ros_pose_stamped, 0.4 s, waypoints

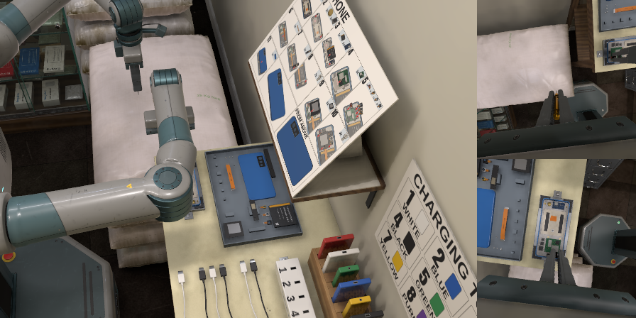R 540 73 45, -1 -18 -98, -100 2 0, 7. L 470 292 141, 0 0 -100, 0 -100 0, 10. Base. Camera 474 -846 1219, 17 59 -79, 98 -21 5
right_pose: {position: {x: 0.5404, y: 0.0726, z: 0.0447}, orientation: {x: 0.698, y: -0.710, z: 0.060, w: 0.064}}
right_gripper: {position: 0.0073}
left_pose: {position: {x: 0.4703, y: 0.2922, z: 0.1406}, orientation: {x: 1.000, y: 0.001, z: 0.000, w: 0.001}}
left_gripper: {position: 0.0103}
base: {forward: 0.0000, left: 0.0000, turn_left: 0.000}

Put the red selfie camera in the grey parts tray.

right_pose: {position: {x: 0.5915, y: 0.0554, z: 0.0447}, orientation: {x: 0.823, y: -0.563, z: 0.054, w: 0.045}}
right_gripper: {position: 0.0067}
left_pose: {position: {x: 0.4704, y: 0.2920, z: 0.1407}, orientation: {x: 1.000, y: 0.001, z: 0.000, w: 0.001}}
left_gripper: {position: 0.0000}
base: {forward: 0.0001, left: 0.0000, turn_left: 0.000}
